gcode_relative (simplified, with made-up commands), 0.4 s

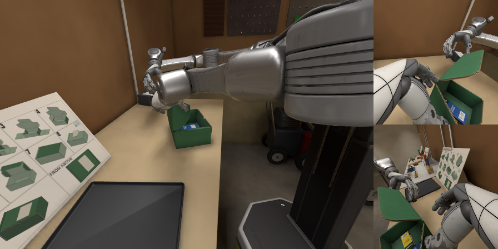R 617 -333 1059, -47 59 -66, 80 61 -2, 55, tips 13 15 134, 25 86 135, 6 86 135, -11 87 132. L 579 -126 1031, -48 -59 -65, -78 62 2, 76, tips 11 -4 134, 25 -96 136, 6 -96 135, -12 -97 131. Camera 636 527 1263, -14 -89 -43, -98 17 -4

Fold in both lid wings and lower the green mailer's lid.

T1 G91 G1 X-6.5 Y-2.3 Z-20.9 A0.0 B0.0 C0.0 S55.3
T2 G91 G1 X0.0 Y0.0 Z0.0 A0.0 B0.0 C0.0 S75.8
